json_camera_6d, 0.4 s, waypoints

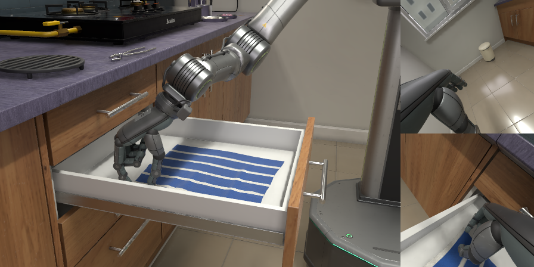R -132 98 865, 1 93 36, -100 2 -3, 18, tips 18 30 148, 18 81 149, 7 52 89, -11 48 79, -26 46 71. L 704 -58 407, 0 94 35, 31 -34 89, 114, tips 18 13 147, 25 -124 148, 5 -125 149, -15 -125 145, -33 -123 122. Camera 998, 1 -94 -35
{"right": {"position": [-0.132, 0.098, 0.865], "rotation": [0.037, 0.357, -0.933, -0.999, 0.018, -0.032], "gripper": 0.018, "thumb": [0.018, 0.030, 0.148], "index": [0.018, 0.081, 0.149], "middle": [0.007, 0.052, 0.089], "ring": [-0.011, 0.048, 0.079], "little": [-0.026, 0.046, 0.071]}, "left": {"position": [0.704, -0.058, 0.407], "rotation": [-0.951, -0.112, 0.289, 0.310, -0.336, 0.889], "gripper": 0.114, "thumb": [0.018, 0.013, 0.147], "index": [0.025, -0.124, 0.148], "middle": [0.005, -0.125, 0.149], "ring": [-0.015, -0.125, 0.145], "little": [-0.033, -0.123, 0.122]}}

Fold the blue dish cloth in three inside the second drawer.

{"right": {"position": [-0.136, 0.116, 0.867], "rotation": [0.089, 0.357, -0.930, -0.996, 0.038, -0.081], "gripper": 0.018, "thumb": [0.018, 0.031, 0.148], "index": [0.018, 0.081, 0.149], "middle": [0.007, 0.052, 0.089], "ring": [-0.011, 0.048, 0.079], "little": [-0.025, 0.046, 0.071]}, "left": {"position": [0.704, -0.058, 0.407], "rotation": [-0.951, -0.113, 0.289, 0.310, -0.336, 0.889], "gripper": 0.114, "thumb": [0.018, 0.013, 0.147], "index": [0.025, -0.124, 0.148], "middle": [0.005, -0.125, 0.149], "ring": [-0.015, -0.125, 0.145], "little": [-0.033, -0.123, 0.122]}}
